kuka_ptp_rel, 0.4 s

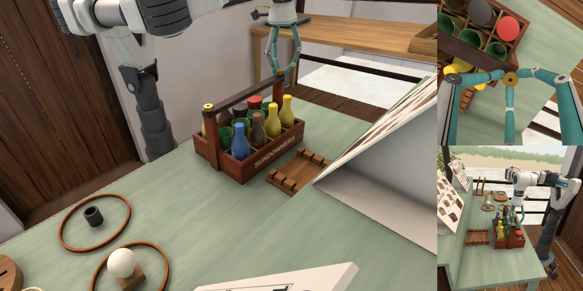R joints 94 12 -84 93 92 -97 13, 565 81 231, 1 -1 -100, 37 93 0, 21, tips 0 -17 199, 15 8 200, -15 8 199. Torso joints 391. Base. Camera 820 -732 566, -44 67 -60, 87 48 -9

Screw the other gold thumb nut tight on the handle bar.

PTP_REL {A1 -1.41, A2 -0.20, A3 -0.19, A4 -0.41, A5 -1.08, A6 0.16, A7 46.28}
GRIP(6.3)
SET_thumb({thumb_x 0.0, thumb_y 4.0, thumb_z -2.0})
SET_index({index_x -4.5, index_y -3.0, index_z -2.2})
SET_middle({middle_x 5.8, middle_y -2.5, middle_z -2.1})
SET_torso({t1 10.7})
